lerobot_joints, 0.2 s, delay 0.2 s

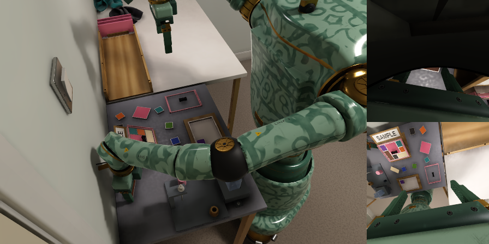R joints 134 46 -95 111 -105 123 -156, 433 -196 320, 0 0 -100, 0 -100 0, 110. L joints 94 9 -103 48 120 -89 47, 638 109 16, 0 0 -100, -31 -95 0, 71. Torso joints 247. Base. Camera 547 514 746, -14 -64 -76, -96 27 -5
{"right_j1.pos": 134.0, "right_j2.pos": 45.6, "right_j3.pos": -94.8, "right_j4.pos": 110.9, "right_j5.pos": -104.8, "right_j6.pos": 122.8, "right_j7.pos": -156.0, "right_grip.pos": 100, "left_j1.pos": 94.4, "left_j2.pos": 8.9, "left_j3.pos": -102.8, "left_j4.pos": 47.6, "left_j5.pos": 120.1, "left_j6.pos": -89.1, "left_j7.pos": 47.4, "left_grip.pos": 65, "t1.pos": 247.3, "forward.pos": 0.0, "left.pos": 0.0, "turn_left.pos": 0.0}

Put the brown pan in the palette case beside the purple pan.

{"right_j1.pos": 134.0, "right_j2.pos": 45.6, "right_j3.pos": -94.8, "right_j4.pos": 110.9, "right_j5.pos": -104.8, "right_j6.pos": 122.8, "right_j7.pos": -156.0, "right_grip.pos": 100, "left_j1.pos": 94.3, "left_j2.pos": 8.7, "left_j3.pos": -102.7, "left_j4.pos": 47.3, "left_j5.pos": 120.2, "left_j6.pos": -89.1, "left_j7.pos": 47.2, "left_grip.pos": 41, "t1.pos": 247.3, "forward.pos": 0.0, "left.pos": 0.0, "turn_left.pos": 0.0}
